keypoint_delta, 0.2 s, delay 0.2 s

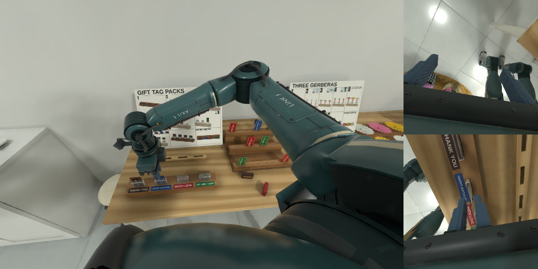R -158 418 266, 0 100 3, -9 -3 100, 15. L -485 320 23, 0 100 0, 88 0 47, 110. Base. Head -28 42. Camera 533, 0 67 74, 100 0 0

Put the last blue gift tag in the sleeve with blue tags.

R551492531500500496499500506 B500500500
